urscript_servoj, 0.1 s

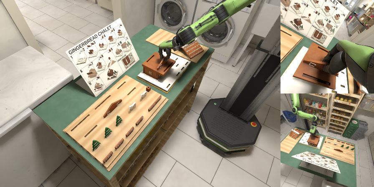R joints 10 39 83 -93 88, 439 -531 142, 2 -2 -100, -9 -100 2, 3, tips 16 34 124, 25 51 126, 7 54 125, -10 43 56. Torso joints 896. Base. Camera 1162 -126 836, -48 -39 -78, -62 78 -1
servoj([0.1811, 0.6739, 1.4499, -1.6274, 1.5412])
rq_move(246)
set_thumb([0.016, 0.034, 0.124])
set_index([0.025, 0.051, 0.126])
set_middle([0.007, 0.054, 0.125])
set_ring([-0.010, 0.043, 0.056])
set_torso([0.896])
set_base([0.000, 0.000, 0.0000])

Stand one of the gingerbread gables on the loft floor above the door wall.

servoj([0.1845, 0.6744, 1.4511, -1.6311, 1.5390])
rq_move(255)
set_thumb([0.019, 0.046, 0.121])
set_index([0.022, 0.043, 0.123])
set_middle([0.006, 0.050, 0.123])
set_ring([-0.010, 0.042, 0.057])
set_torso([0.890])
set_base([0.000, 0.000, 0.0003])
